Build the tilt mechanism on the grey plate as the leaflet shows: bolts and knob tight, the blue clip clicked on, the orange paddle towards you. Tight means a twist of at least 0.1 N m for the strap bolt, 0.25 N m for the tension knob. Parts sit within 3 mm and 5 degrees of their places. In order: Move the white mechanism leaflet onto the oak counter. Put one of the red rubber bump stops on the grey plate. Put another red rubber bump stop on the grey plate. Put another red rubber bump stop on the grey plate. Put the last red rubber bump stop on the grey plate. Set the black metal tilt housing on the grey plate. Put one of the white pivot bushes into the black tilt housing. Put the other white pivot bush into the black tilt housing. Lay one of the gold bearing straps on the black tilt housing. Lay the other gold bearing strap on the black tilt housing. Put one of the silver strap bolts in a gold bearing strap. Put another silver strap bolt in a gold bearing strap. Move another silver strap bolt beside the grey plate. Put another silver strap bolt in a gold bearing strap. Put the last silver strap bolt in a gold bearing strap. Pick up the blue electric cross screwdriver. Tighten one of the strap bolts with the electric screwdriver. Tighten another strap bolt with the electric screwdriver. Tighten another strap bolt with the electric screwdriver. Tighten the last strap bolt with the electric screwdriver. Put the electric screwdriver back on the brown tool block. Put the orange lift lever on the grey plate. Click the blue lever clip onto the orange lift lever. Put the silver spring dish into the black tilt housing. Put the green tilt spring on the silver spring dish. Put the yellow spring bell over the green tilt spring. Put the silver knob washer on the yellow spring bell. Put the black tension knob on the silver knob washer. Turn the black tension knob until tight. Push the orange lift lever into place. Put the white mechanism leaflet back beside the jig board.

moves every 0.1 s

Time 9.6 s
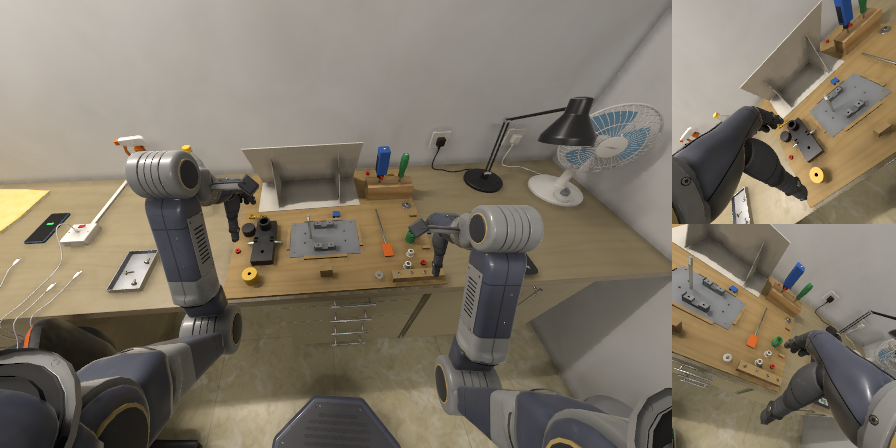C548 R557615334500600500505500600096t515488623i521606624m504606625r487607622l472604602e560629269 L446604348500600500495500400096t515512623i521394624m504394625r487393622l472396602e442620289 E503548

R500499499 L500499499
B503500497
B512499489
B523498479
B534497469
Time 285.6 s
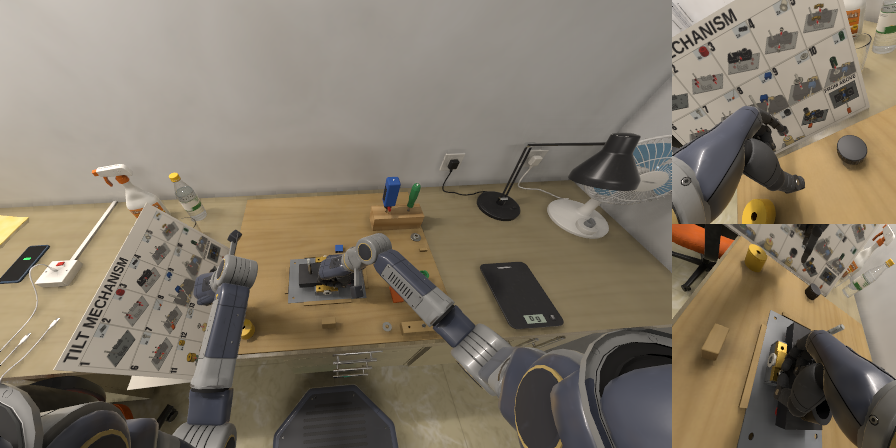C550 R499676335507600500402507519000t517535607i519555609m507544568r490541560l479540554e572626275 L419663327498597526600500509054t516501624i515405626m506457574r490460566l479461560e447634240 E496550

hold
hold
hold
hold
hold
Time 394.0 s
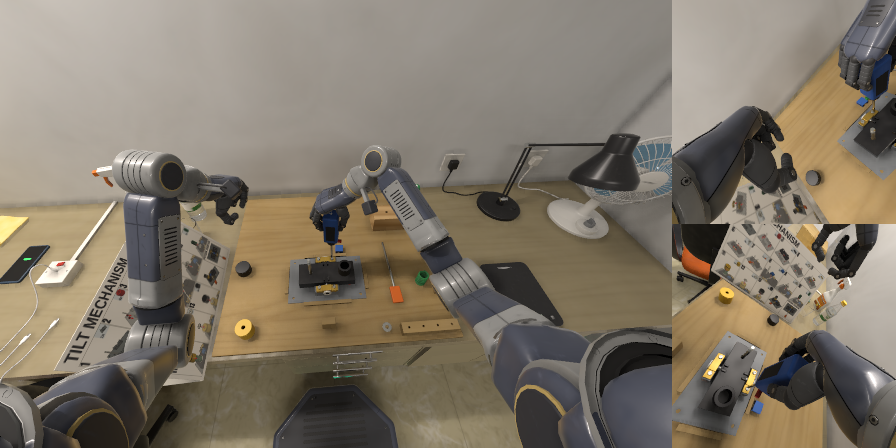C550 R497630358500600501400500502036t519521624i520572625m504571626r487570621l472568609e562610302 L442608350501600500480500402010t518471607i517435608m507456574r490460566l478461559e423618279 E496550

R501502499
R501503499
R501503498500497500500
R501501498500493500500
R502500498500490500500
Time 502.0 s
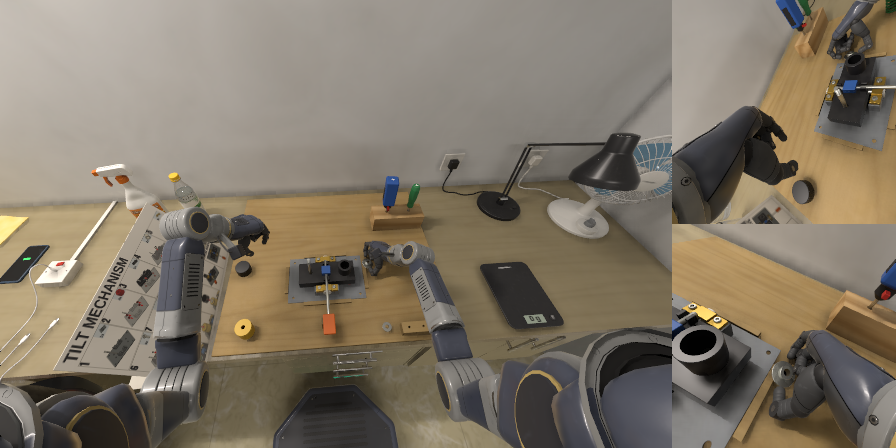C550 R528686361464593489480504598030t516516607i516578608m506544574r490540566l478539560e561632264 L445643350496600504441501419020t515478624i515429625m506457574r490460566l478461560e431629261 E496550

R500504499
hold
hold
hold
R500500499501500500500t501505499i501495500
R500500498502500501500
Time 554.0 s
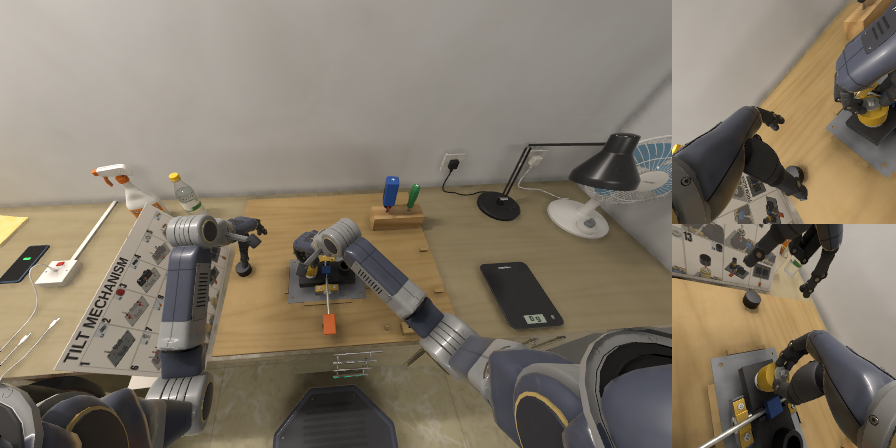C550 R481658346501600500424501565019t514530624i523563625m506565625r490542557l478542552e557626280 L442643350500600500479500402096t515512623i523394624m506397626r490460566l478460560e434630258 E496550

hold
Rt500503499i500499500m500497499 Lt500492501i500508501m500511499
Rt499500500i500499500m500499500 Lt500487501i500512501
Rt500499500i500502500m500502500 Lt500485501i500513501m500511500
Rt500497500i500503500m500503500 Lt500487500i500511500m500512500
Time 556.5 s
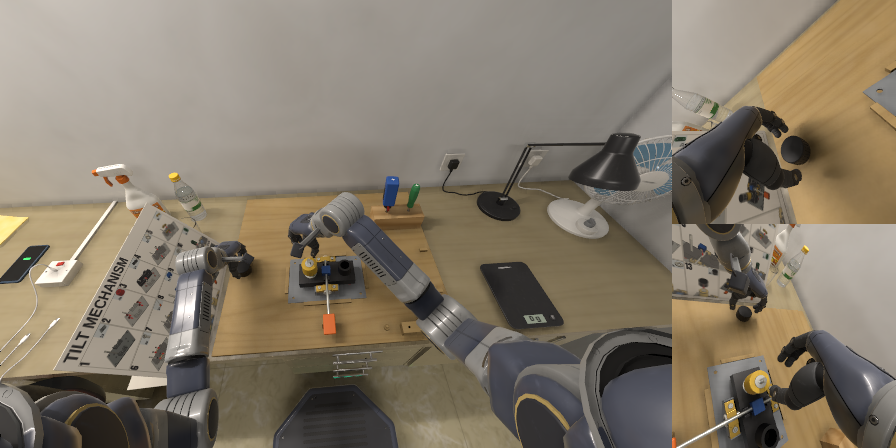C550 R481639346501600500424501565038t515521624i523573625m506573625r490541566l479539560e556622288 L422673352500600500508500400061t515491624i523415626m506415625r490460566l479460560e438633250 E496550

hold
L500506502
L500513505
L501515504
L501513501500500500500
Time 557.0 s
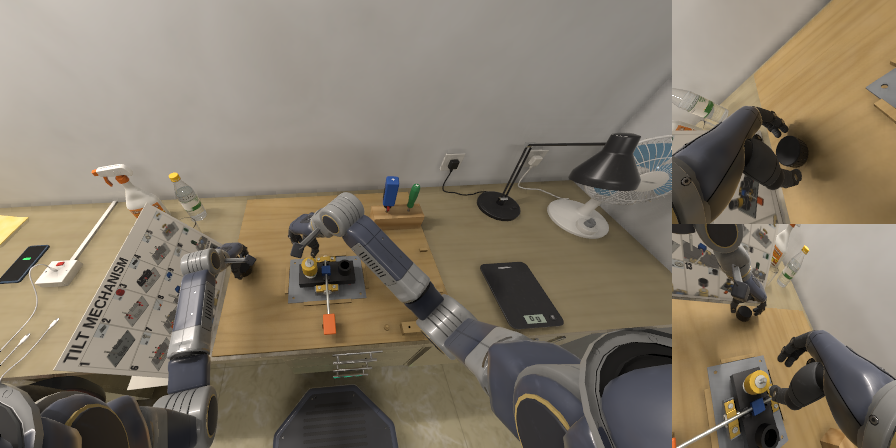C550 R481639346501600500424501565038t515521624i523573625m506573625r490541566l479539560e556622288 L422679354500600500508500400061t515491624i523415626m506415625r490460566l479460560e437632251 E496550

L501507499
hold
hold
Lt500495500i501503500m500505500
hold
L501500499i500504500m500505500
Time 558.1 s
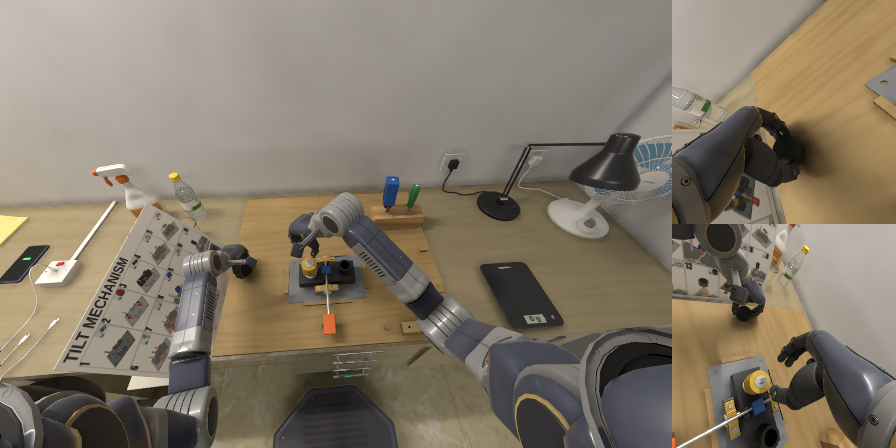C550 R481639346501600500424501565038t515521624i523573625m506573625r490541566l479539560e556622288 L422680353500600500508500400043t515483625i524424626m506425626r490460566l479460560e438632251 E496550

R511500501500502501500 Lt500501500i500506500
R530502505500507501500 L501498499t500496499i500503499m500503499
R544502508500510500500e517508483 L502496499t501484497i499508498m500509497r500499498l500500498
R548503508500511500500e516508482 L504492499t502472493i498512497m499513496r500500497
R548503508500511500500 L511486499t502470492i498513497m499514496l501500497
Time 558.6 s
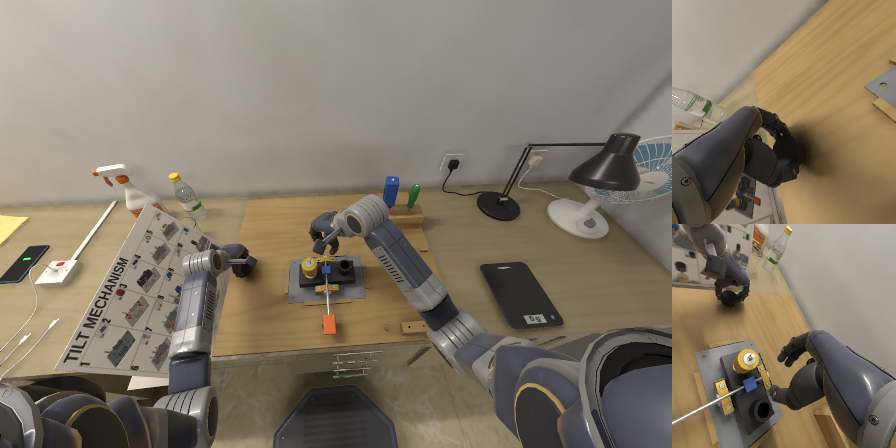C550 R497640349500600500433500574038t515521624i524573625m506573625r490541566l479539560e562626281 L423678353500600500508500400039t515482624i524428625m506427625r490460564l479460558e438632251 E496550

R548503508500511500500 L521480498t502474493m500513496r500500497
R547502508500511500500 L531476497t502480496i499510498m500511497r500500497l501499498
R547503507500511500500 L538475497l500500498
R547503508500511500500 L541475497t502477495i499512498m500512497r500500497l500500498
R547503508500511499500 L542474497t502474493i498513497m500513496l500500498
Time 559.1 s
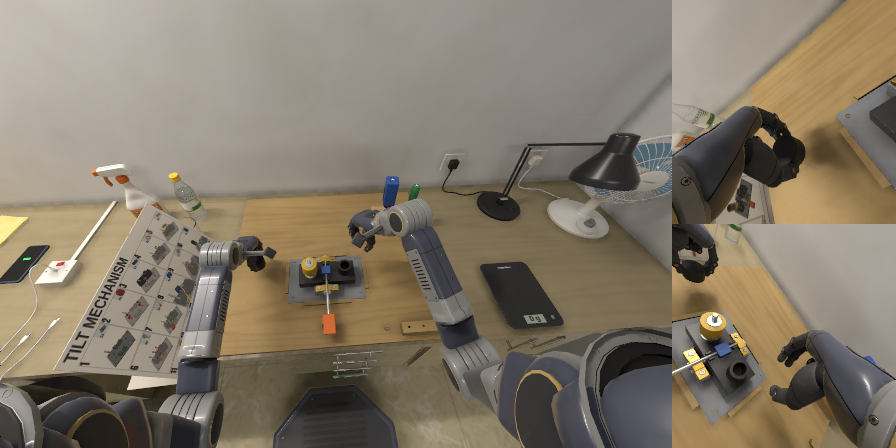C550 R522642354499600500450499587038t515521624i524573625m506573625r490541566l479539560e566629271 L440666353500600500508500400039t515481624i524428625m506427625r490460560l479460555e440633250 E496550

R547502508500511499500 L542474497t502471492i498514496m500514495r500499497l500499498
R547502508500511500500 L541474497l500499498
R536502506500509500500 L540475497r500499498l500499498
R516501502 L540474497t503471492i498513497
R503500500 L540476497e498494522
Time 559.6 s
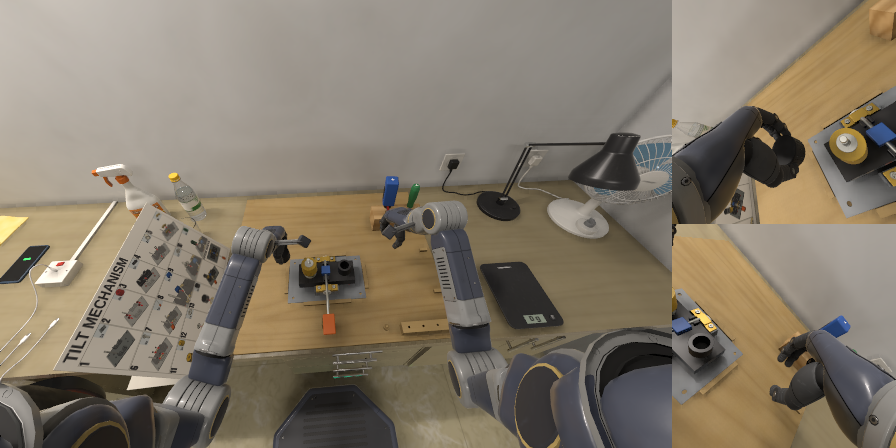C550 R542643358499600500465499594038t515521624i524573625m506573625r490541566l479539560e567630268 L462653351500600500508500400038t515481624i524429625m506427625r490459557l478459552e440632257 E496550

L537479497r500499499
R499499499 L528485498
L518493498
L509499498i498514497r500498499
hold
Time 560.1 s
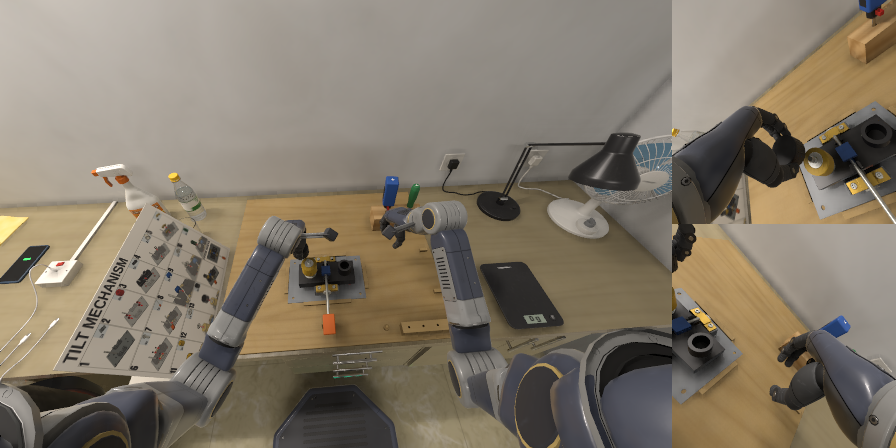C550 R542643358500600500465500594038t515521624i524573625m506573625r490541566l479539560e567630268 L475647351500600500508500400038t515481624i524428625m506427625r490458556l478459551e441630264 E496550

L500499499
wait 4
L499500499
hold
hold
L499499499
hold
L501499498
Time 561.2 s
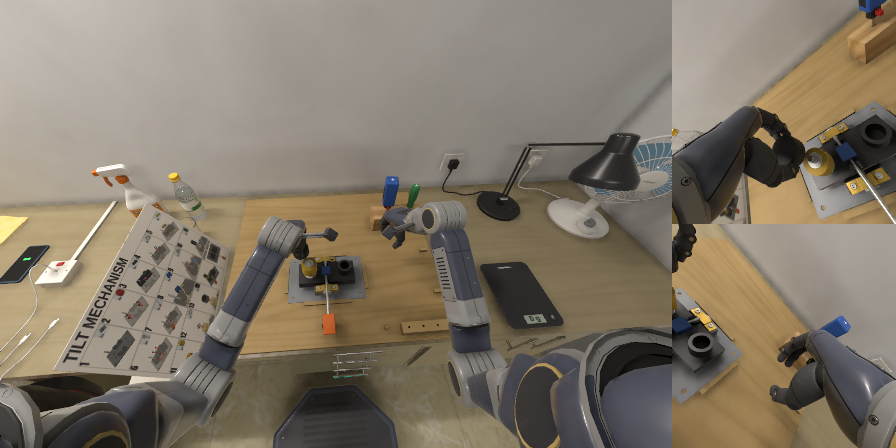C550 R542643358500600500465500594038t515521624i524573625m506573625r490541566l479539560e567630268 L475647351500600500508500400038t515481624i524428625m506427625r490457556l478459551e441630264 E496550

L505499494
L510499490
L512500488
L511501489
L507502493
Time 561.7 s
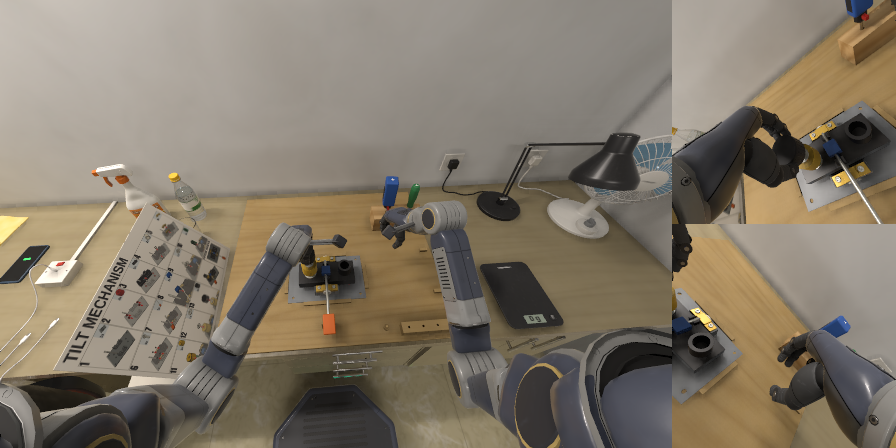C550 R542643358500600500465500594038t515521624i524573625m506573625r490541566l479539560e567630268 L480647346500600500508500400038t515481624i524428625m506427625r490457556l478459551e442630262 E496550

L502503497
L499504499
L499505499
L499505499
L500504499
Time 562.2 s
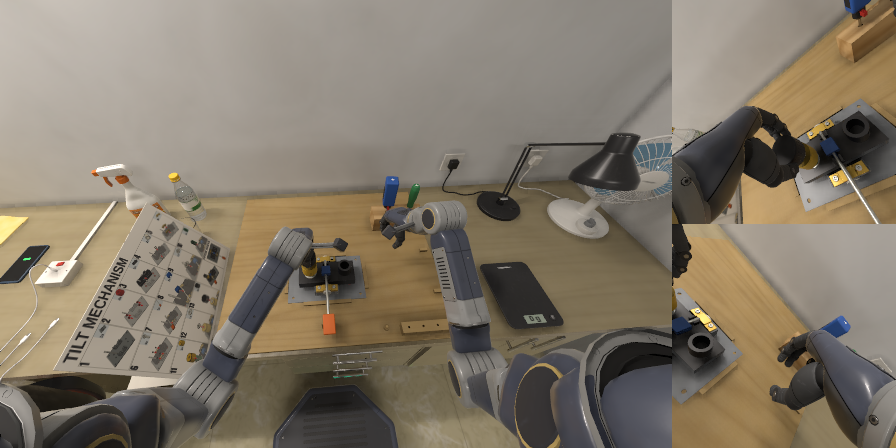C550 R542643358500600500465500594038t515521624i524573625m506573625r490541566l479539560e567630268 L480650346500600500508500400038t515481624i524428625m506427625r490457556l478459551e442631260 E496550

hold
hold
hold
L499502499
L499504499
L499504499
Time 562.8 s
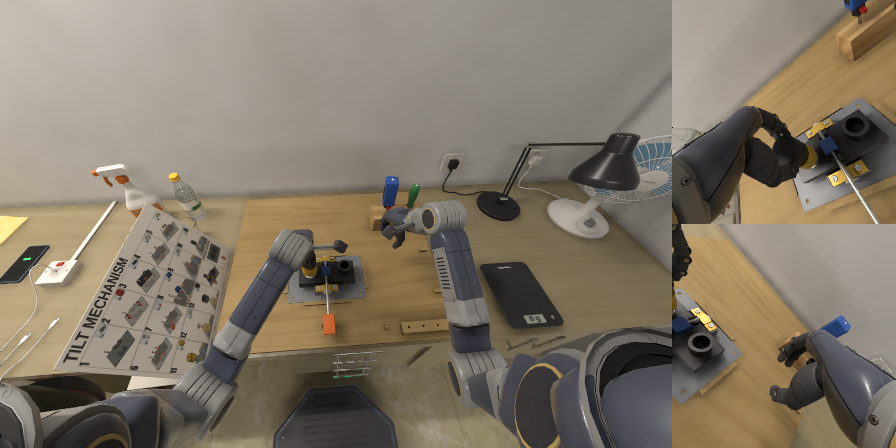C550 R542643358500600500465500594038t515521624i524573625m506573625r490541566l479539560e567630268 L480651346500600500508500400038t515481624i524428625m506427625r490457556l478459551e442631259 E496550

L498504500
Lt503474493i498512497m500512496l500499499
L499500499t502480496i499510498m500510498
Lt502477495i499511498m500511497
Lt501479495i499510498m500510497
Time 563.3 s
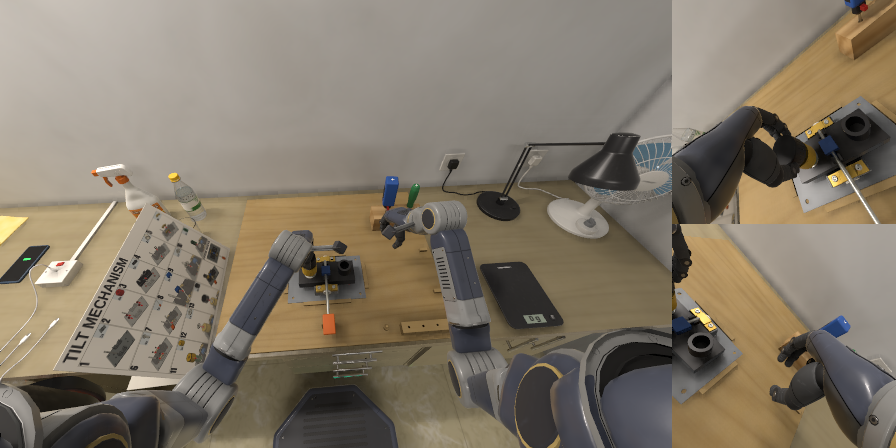C550 R542643358500600500465500594038t515521624i524573625m506573625r490541566l479539560e567630268 L480652346500600500508500400039t517481624i524428626m506427625r490456555l478458550e442631259 E496550

hold
L499499499501503500500t501477494i498512497m499512496
L499499499500522500500t501474494i498513497m499513496
L499499499500542500500t501471492i498514496m500514495
L498499499500551500500
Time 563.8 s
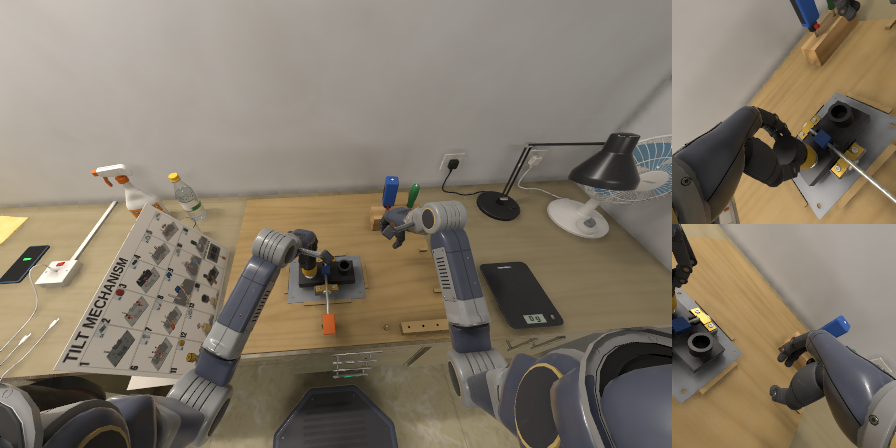C550 R542643358500600500465500594038t515521624i524573625m506573625r490541566l479539560e567630268 L480653346500600500467500406038t517481624i524428625m506427625r490456555l478458550e440632257 E496550

L498499499500553500500
L499499499500555499500t500472492
L498499499500556499500
L498499499500556499500
L499499500500556499500
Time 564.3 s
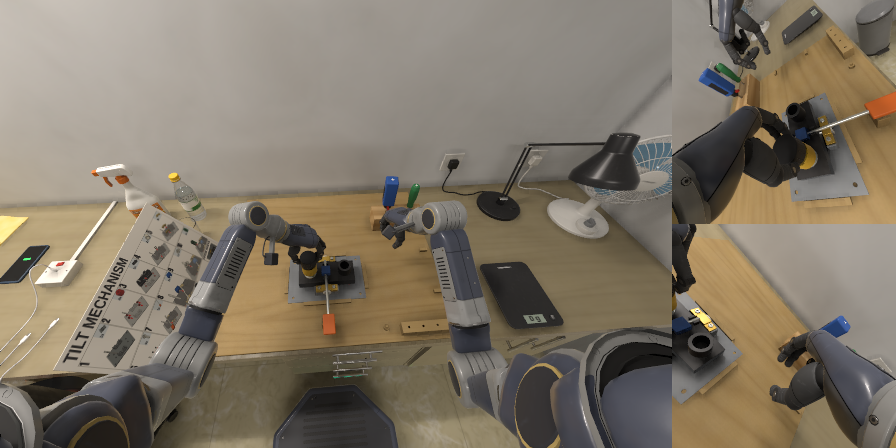C550 R542643358500600500465500594038t515521624i524573625m506573625r490541566l479539560e567630268 L480653346500600500402500479038t517480624i525428625m507427625r490456555l478458550e432625272 E496550

L499499500500556500500
L499499500500557500500
L499499500499557500500
L499499499499556500500
L499499499500556500500
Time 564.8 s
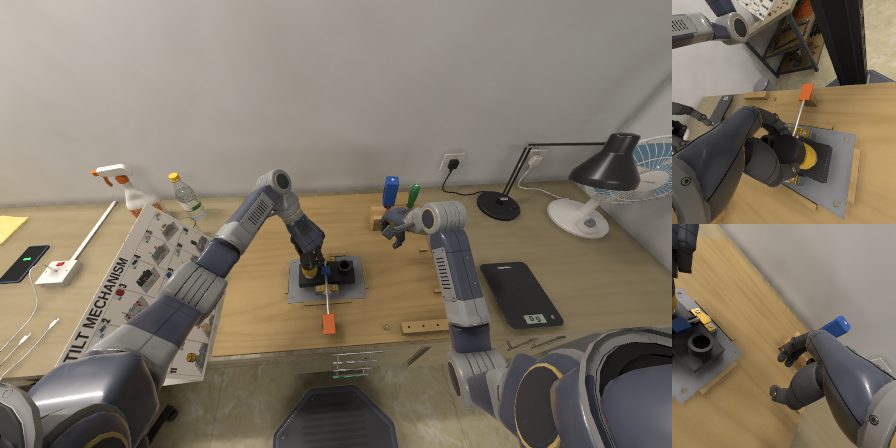C550 R542643357500600500465500594038t515521624i524573625m506573625r490541566l479539560e567630268 L480653346500600500434500575038t516480624i525428625m507427625r490456555l478458550e435605297 E496550

L499499499500555500500
L499498499500537500500
L499498499500515501500
hold
hold
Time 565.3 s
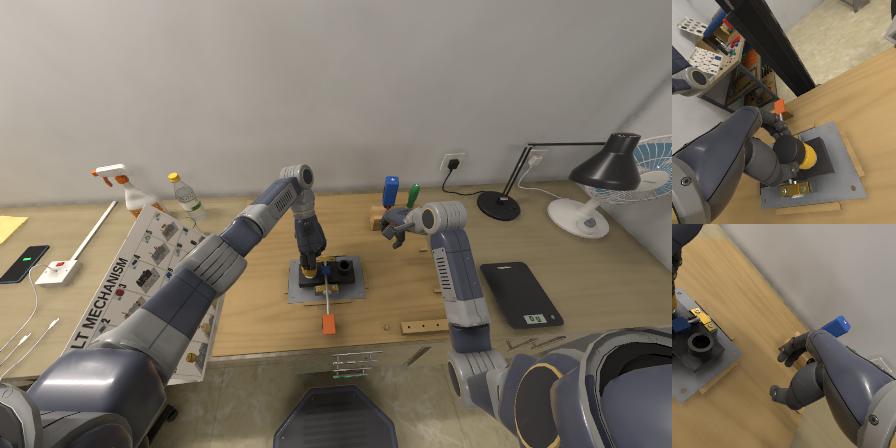C550 R542643357500600500465500594038t515521624i524573625m506573625r490541566l479539560e567630268 L480653346500600500472500596038t516480624i525428625m507427625r490456555l478458550e445595305 E496550

L499499499500498500500t500483496i498509498m500509497
L499500499500495500500t500497500i500501500m500502500
L500500499500486500500t501501500i500499500m500499500e489504497
L500500499500475500500t501502500i500498500m500498500
L499500499500463500500t501503500i500497500m500497500
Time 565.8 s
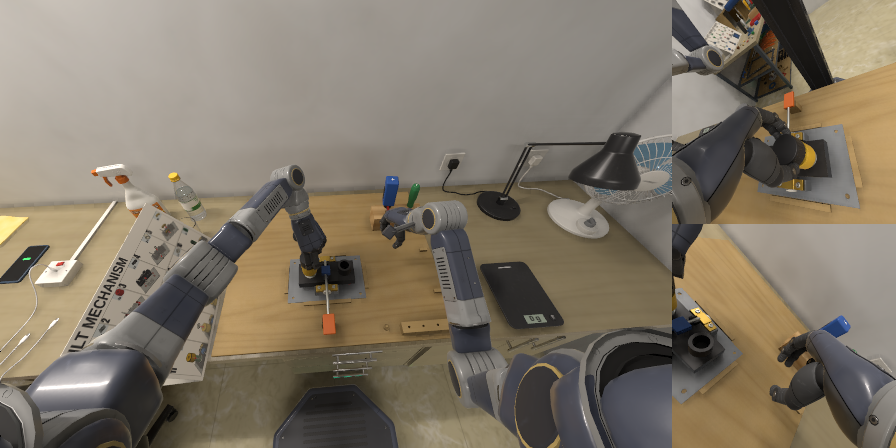C550 R542643357500600500465500594038t515521624i524573625m506573625r490541566l479539560e567630268 L480652346500600500446500584043t516482624i525425625m507424625r490456555l478458550e441598303 E496550

L499500499500454500500t500506500i500494500m500495500r500501501l500501501
L500500498501451500500t500507500i499493500m500492500r500503503l501503503
L500499498501450500500t499504500r500501505l500502503
L500499498500450499500i499498500m500498500r500503505l501502506
L500499499500450499500r500501507
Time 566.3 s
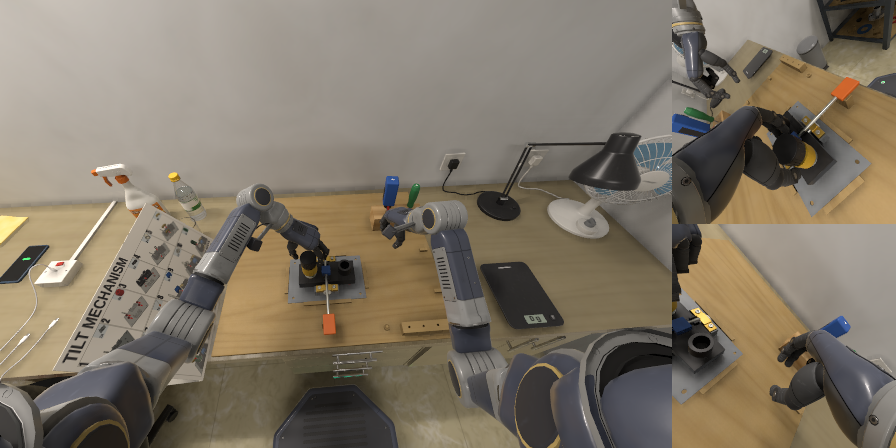C550 R542643357500600500465500594038t515521624i524573625m506573625r490541566l479539560e567630268 L480653346500600500400500507057t515489624i524418625m507416625r490460561l478461556e430617284 E496550

L500499499500450500500m500502500l501500503
L500499499500450500500l500500502
L501500498500450500500r500500502l500500502
L501500498500450500500
L501499499500450500500
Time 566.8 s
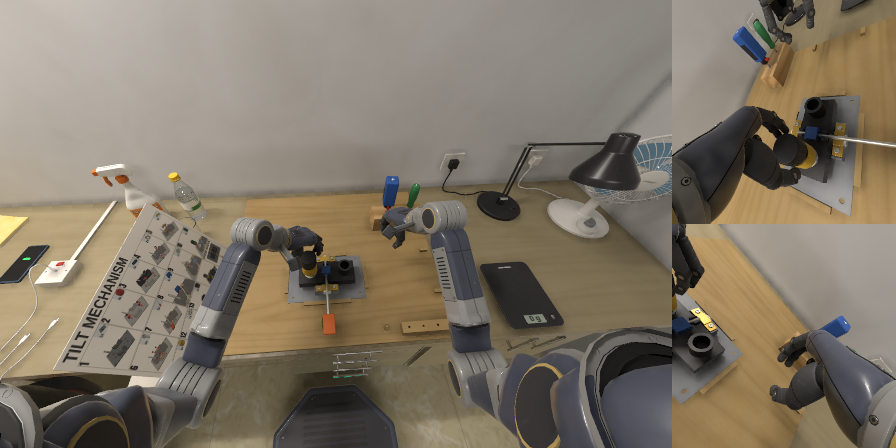C550 R542643358500600500465500594038t515521624i524573625m506573625r490541566l479539560e567630268 L480652346501600500436500423056t515489624i524418625m507418625r490460566l478461559e436630262 E496550

L501500499500450501500
L501500499500450501500
L501500499500450501500
L501500499500450501500e508495517
L501500499500450501500
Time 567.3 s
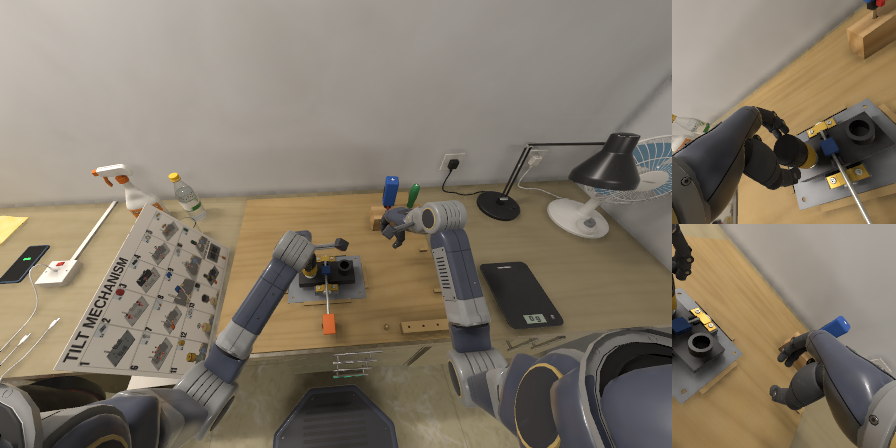C550 R542643358500600500465500594038t515521624i524573625m506573625r490541566l479539560e567630268 L480653346501600500525500403056t515489624i524418625m507418625r490460566l478461559e442631260 E496550

L500500499500450501500
L501500499500453501500
L501499499500471501500
L501499499499490501500
hold
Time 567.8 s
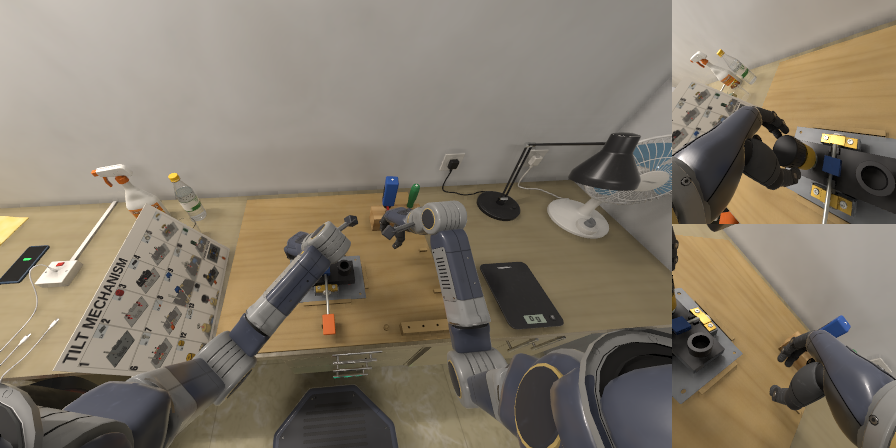C550 R542643357500600500465500594038t515521624i524573625m506573625r490541566l479539560e567630268 L480653346500600500572500430056t515489624i524418625m507418625r490460566l478461559e449627271 E496550

hold
L499499498500500500500
hold
L500500499t500495500i500505500m500505500
hold
Lt500495500i500505500m500505500
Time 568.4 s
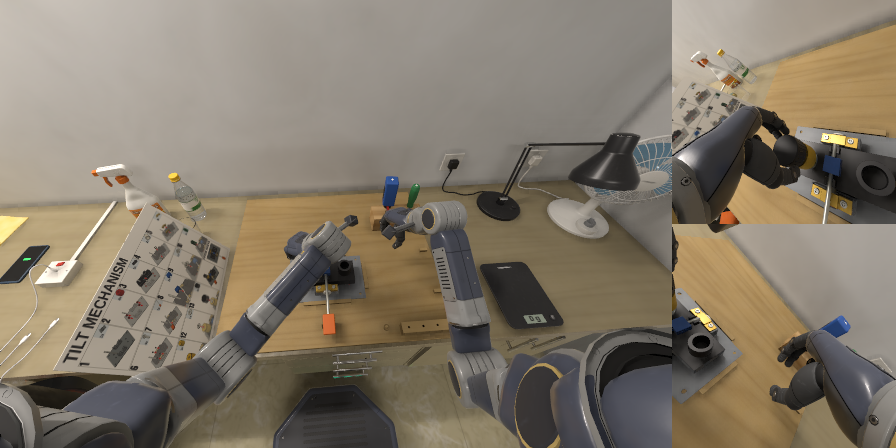C550 R542643357500600500465500594038t515521624i524573625m506573625r490541566l479539560e567630268 L480653346500600500572500430049t515485624i524421625m507422625r490460566l478461559e449627272 E496550

Lt500496500i500505500m500505500
Lt500496500i500505500m500505500
Lt500496500i500505500m500505500
Lt500499500i500501500m500501500
Lt501489498i499505499m499506498r500500498l500500499
Lt502478495i499510498m499511496r500500497l501500497
Lt502471492i498514497m499514495
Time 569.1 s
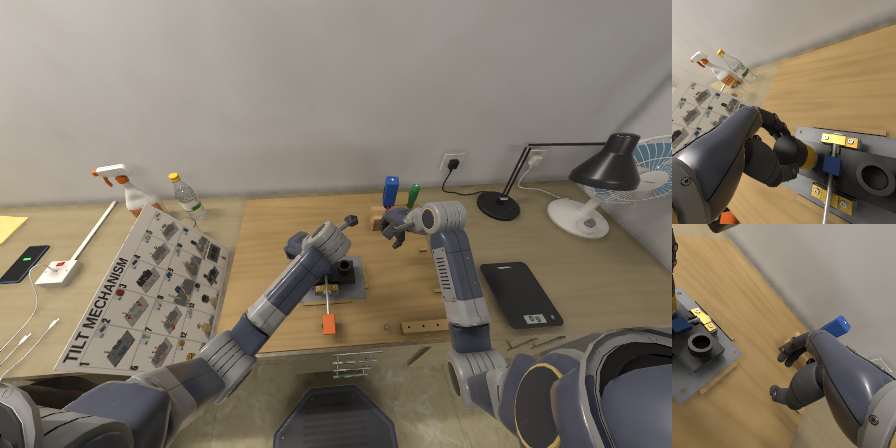C550 R542643357500600500465500594038t515521624i524573625m506573625r490541566l479539560e567630268 L480653346500600500572500430040t515481624i524427625m506426625r490460565l479461558e449627272 E496550

L499499499500512500500t502473493r500500497l501499497
L499500499500534500500t502472492i498515496m500516495r500500497
L499500499500549500500l500500498
L499500499500553500500r500500497l500500498
L499500499500553500500
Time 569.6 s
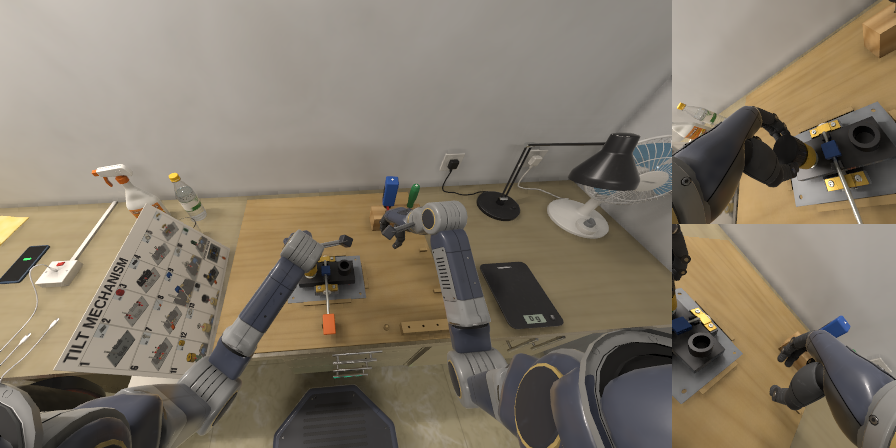C550 R542643358500600500465500594038t515521624i524573625m506573625r490541566l479539560e567630268 L480653346499600500517500401038t516480624i523427625m506427625r491460560l479460554e443631260 E496550

L499500498500552499500m499515496r500500497l500499498
L499500499500552499500e484498503
L499500499500553500500
L499500499500554500500t500472492i499515497r499499499l500499499
L499500499499555499500
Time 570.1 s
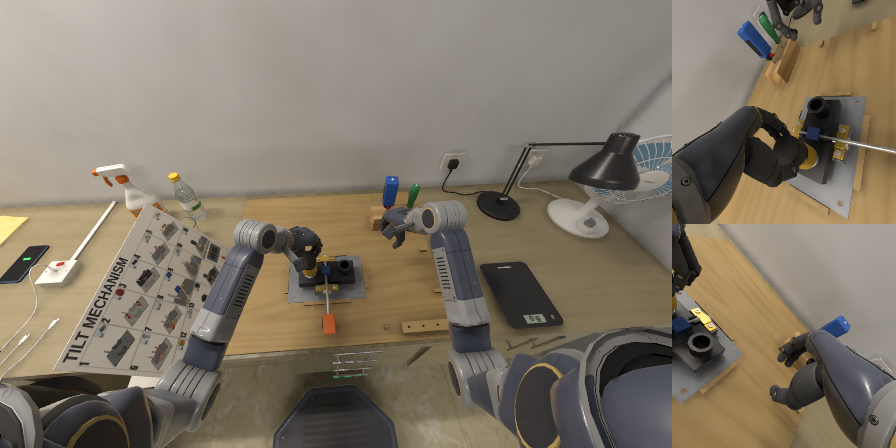C550 R542643358500600500465500594038t515521624i524573625m506573625r490541566l479539560e567630268 L480653346499600501427500432038t516480624i523427625m506427625r490460558l479459552e434629263 E496550

L499500499499555499500
L498500499499554500500r500499499l500499499
L498500499499554500500
L499500499499554500500
L499500499499554501500t500472492r500498499
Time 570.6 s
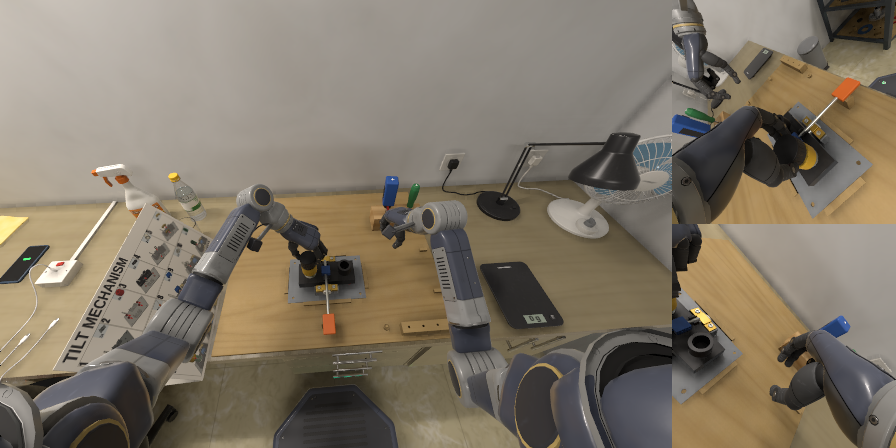C550 R542643358500600500465500594038t515521624i524573625m506573625r490541566l479539560e567630268 L480653346501600500404501526038t516480624i524427625m506427625r490459556l478458551e429614287 E496550

L498500499500555501500
L498500499500555501500
L498499499500554501500
L498499500500544501500
L499499500500523501500
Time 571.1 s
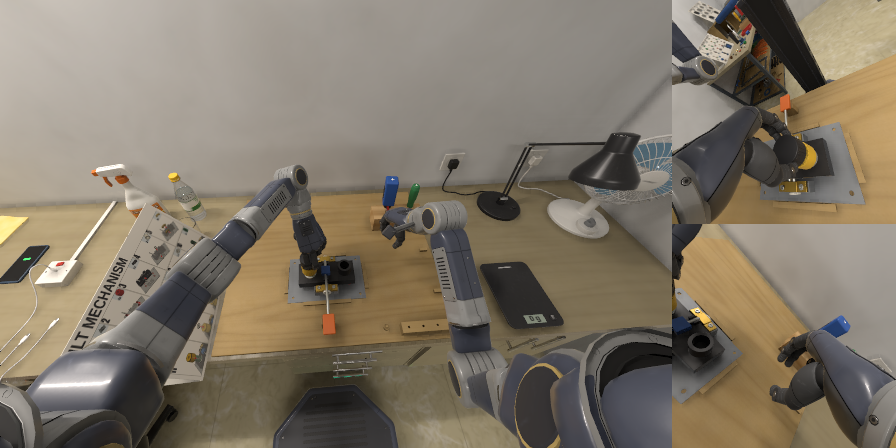C550 R542643357500600500465500594038t515521624i524573625m506573625r490541566l479539560e567630268 L480653346501600500466501594038t514480624i524427625m505426626r490457556l478458551e444596305 E496550

hold
hold
hold
L498499499500498501500t500485497i499509499m501509498
L499500499500494501500t500499500i500501500m500501500
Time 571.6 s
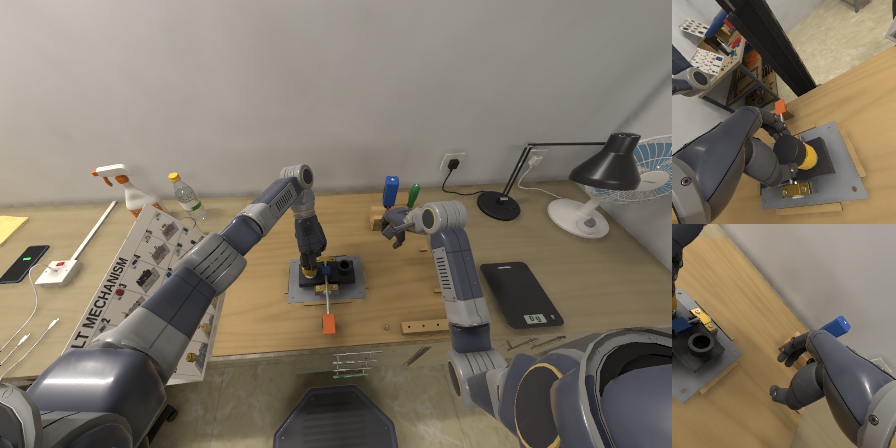C550 R542643357500600500465500594038t515521624i524573625m506573625r490541566l479539560e567630268 L480653346501600499471501596038t514480624i524427625m506426626r490457556l478458551e445594305 E496550

L499500499501485501500t500501500i500499500m500499500
L499500499501475500500t501502500i500497500m499498500
L498500499500464500500t501503500i500496500m500497500e473521483
L499500499500455500500t501507500i500493500m500494500r500501502l500501501
L499499498500451500500t501507500i500494500m501494500r500502504l500502503
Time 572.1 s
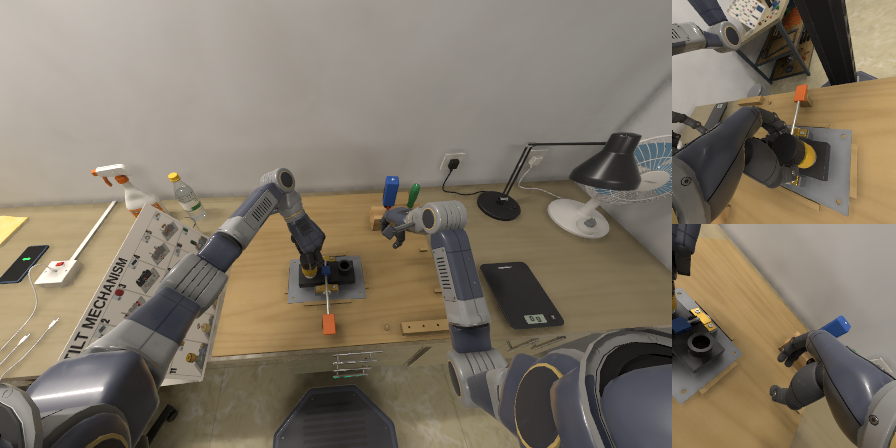C550 R542643357500600500465500594038t515521624i524573625m506573625r490541566l479539560e567630268 L480653346500600500426500567048t514485624i524421626m505422626r490457556l478458551e434604297 E496550

L500499498500450500500t501504500m501496499r500501503l501502506
L500499498500450500500r500501506l501501503
L500499498500450500500l500500502
L500499499500450500500l500500502
L501499499501450500500r500500502
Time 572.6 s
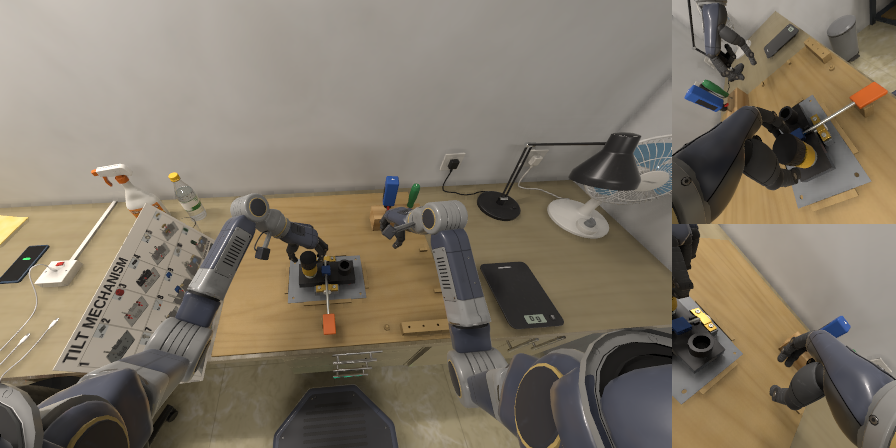C550 R542643357500600500465500594038t515521624i524573625m506573625r490541566l479539560e567630268 L480653346500600500402500479056t515489624i524418626m506418625r490459563l478460556e430623275 E496550

L501499499501450500500r500500502
L500499499500450500500l500500502
L500500499500450500500r500500502
L501500499500451500500
L501500498500451501500l501501501
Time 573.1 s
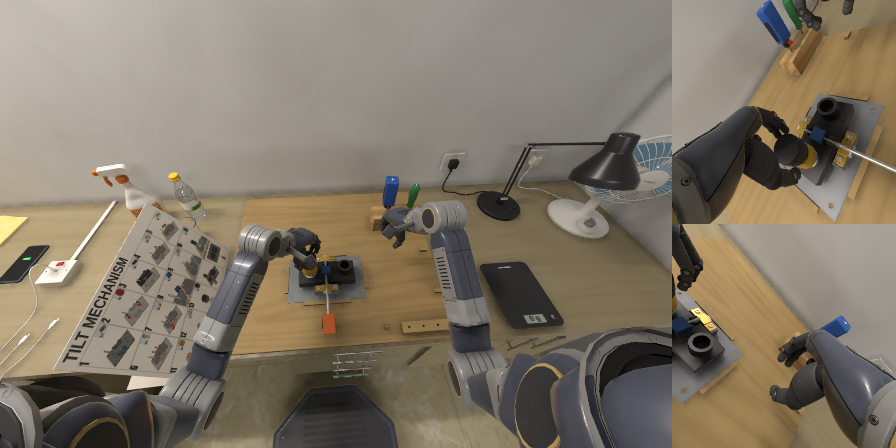C550 R542643358500600500465500594038t515521624i524573625m506573625r490541566l479539560e567630268 L480653346501600500459500409056t515489624i524418626m506418625r490459566l478460559e438631258 E496550

L501500498500450501500
L501500499500450501500e508495517
L501500500500450501500
L501500500500450501500
L501500499500453501500
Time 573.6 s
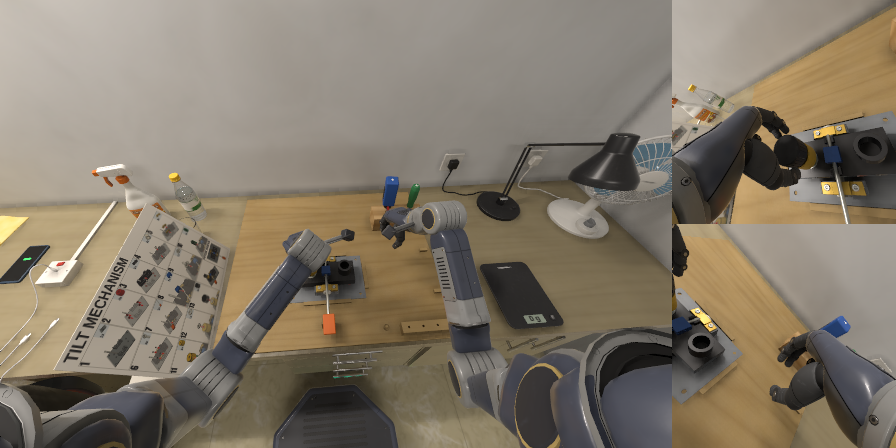C550 R542643358500600500465500594038t515521624i524573625m506573625r490541566l479539560e567630268 L480653346501600501550500413056t515489624i524418626m506418625r490459566l479461560e445629266 E496550

L501499499500471501500
L500499499499490501500
hold
L500499498
L500500498500500500500t500495500i500504499m500504500
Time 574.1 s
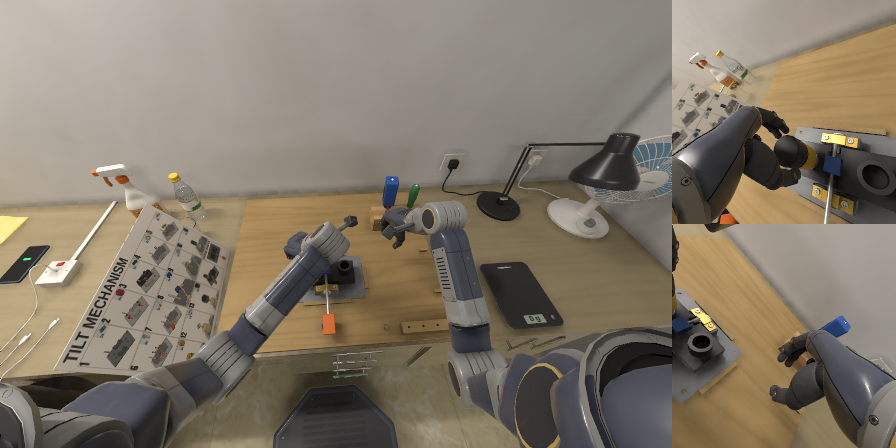C550 R542643357500600500465500594038t515521624i524573625m506573625r490541566l479539560e567630268 L480653346500600500571500429056t515489624i524418626m506418625r490459566l479461560e449627272 E496550

L500500499m500505500
Lt500495500i500505500m500505500
Lt500496500i500505500m500505500
Lt500496500i500505500m500505500
Lt500501500i500505500m500505500
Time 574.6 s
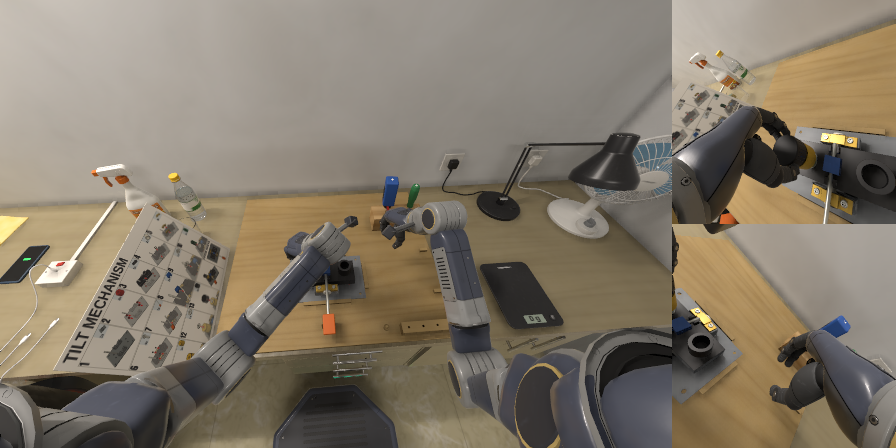C550 R542643358500600500465500594038t515521624i524573625m506573625r490541566l479539560e567630268 L480653346500600500571500429043t515483624i524425625m506425625r490459566l479461560e449627272 E496550

Li500504500m500505500
Lt500495500i499501500m500502500
Lt501483498i499506499m500506498r500500497l500500498
Lt502473494i498511498m499511496
L500499499500504500500t502472492i498513497m499513495r500500497l501500497
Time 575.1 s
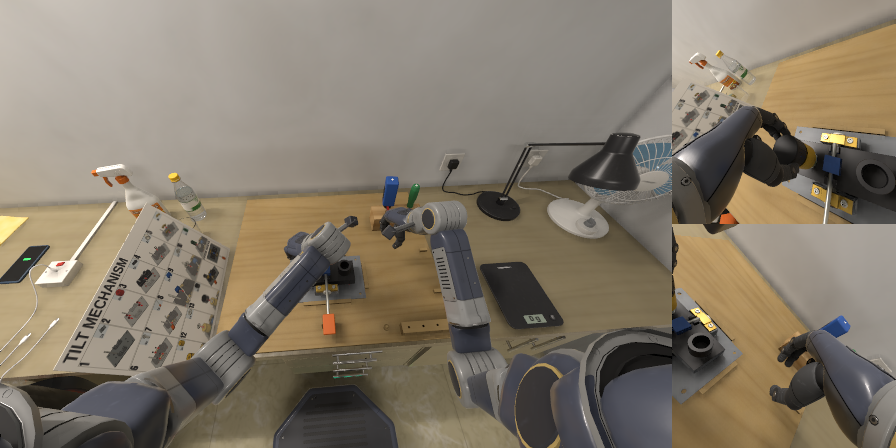C550 R542643358500600500465500594038t515521624i524573625m506573625r490541566l479539560e567630268 L480653346500600500570500429038t515481624i524427625m506428625r490459564l479461558e449627272 E496550

L499500499500522500500t502471492i498516496m499515495r500500497
L499500499500542500500l501499497
L499500499500552500500t501472492r500500497
L499500499500554500500r500500497l500500498
L499500499500554500500l500500498
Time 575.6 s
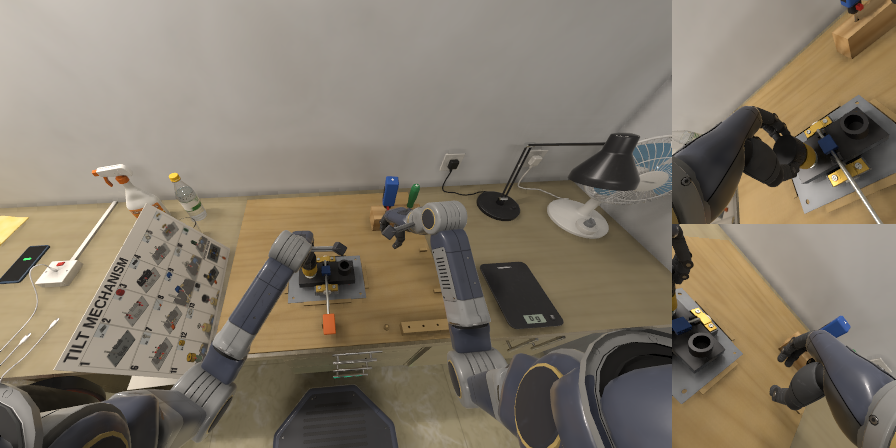C550 R542643358500600500465500594038t515521624i524573625m506573625r490541566l479539560e567630268 L480653346499600500495500400038t516480624i524427625m505428625r491460560l479460554e442631259 E496550

L499500499500554499500t500472492r499499497l500500498e484500496
L499500499500554499500
L498500499500554500500
L498500499500554500500r500499498l500499499
L498500499500554499500
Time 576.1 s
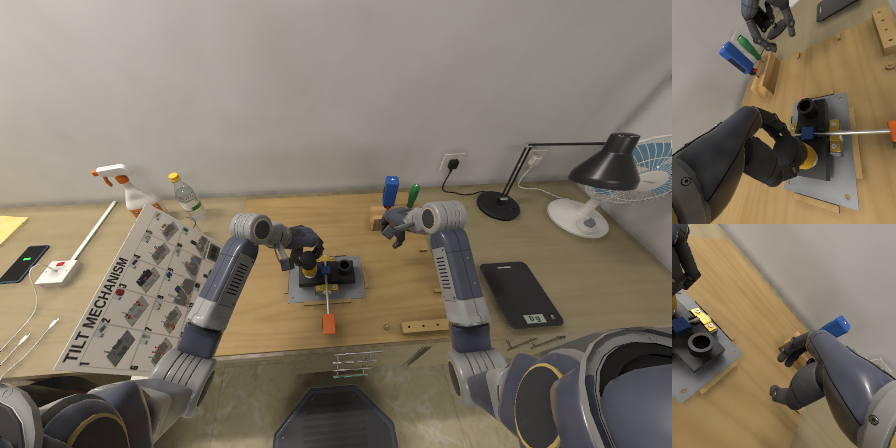C550 R542643358500600500465500594038t515521624i524573625m506573625r490541566l479539560e567630268 L480653346500600501413500451038t516480624i524427625m505428625r490458557l479459552e432628266 E496550

L498500499499554499500
L498500500499554500500t499472492r500499499l500499499
L498500500499554500500
L499500500499554500500
L499500500500554500500
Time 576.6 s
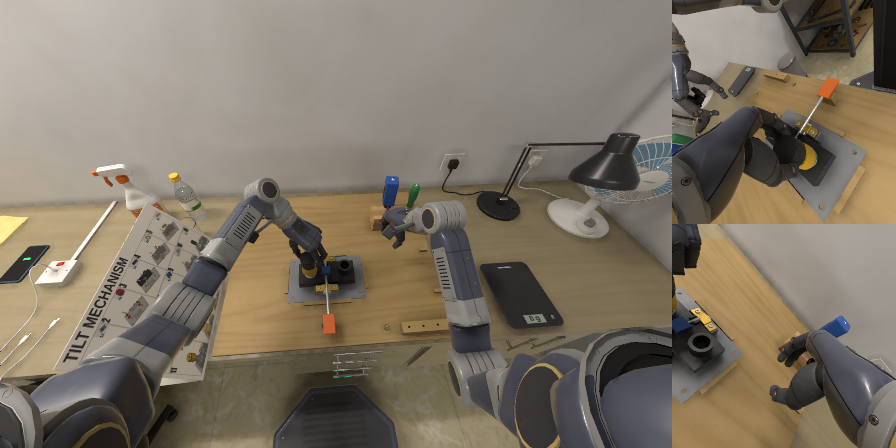C550 R542643358500600500465500594038t515521624i524573625m506573625r490541566l479539560e567630268 L480653346500600500412500548037t516480624i524427625m505428625r490457556l478458551e430611290 E496550

L499500500500554500500
L499500500500554501500
L499499500500550501500
L499499500500532501500
hold
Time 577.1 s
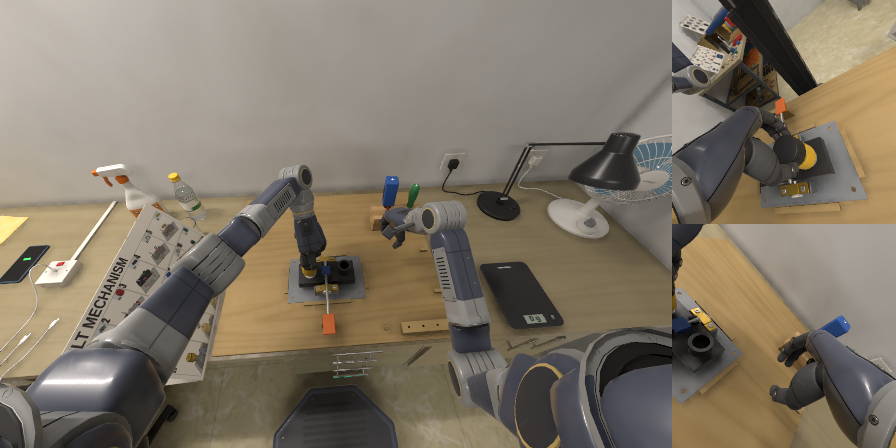C550 R542643358500600500465500594038t515521624i524573625m506573625r490541566l479539560e567630268 L480653346501600500471500596037t515480624i524427625m505428625r490457556l478458551e444595305 E496550

hold
Lt499472492m501515495
Lt499479495i499511498m501512497
L499499500500498501500t500493499i500504499m500504499
L499500500500495501500t501501500i500499500m499500500
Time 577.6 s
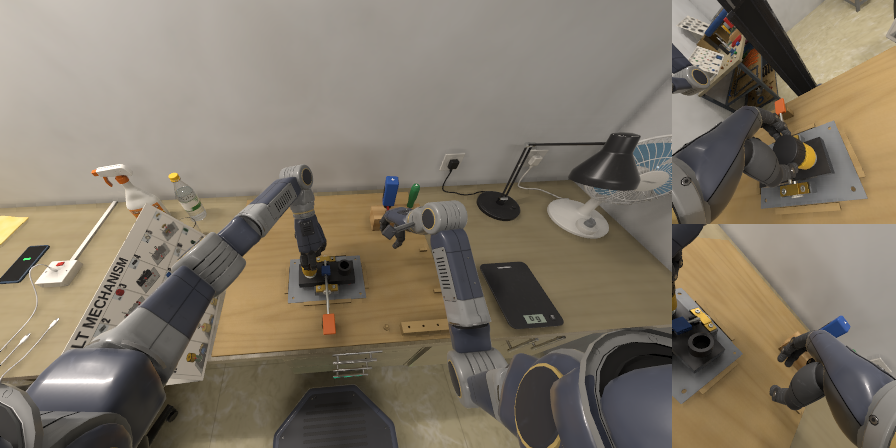C550 R542643358500600500465500594038t515521624i524573625m506573625r490541566l479539560e567630268 L480653346500600500470501595039t514481624i525427625m506426625r490457556l478458551e445594305 E496550

L499500499500486500500t501502500i499498500m499499500
L500500499500475500500t501503500i499497500m499498500e480512491
L499500499500463500500t501504500i499496500m500497500
L499499499500454500500t500507500i500492500m501492500r500500503l500502504
L499499498500450500500i500494500m501493499r500501503l500501503
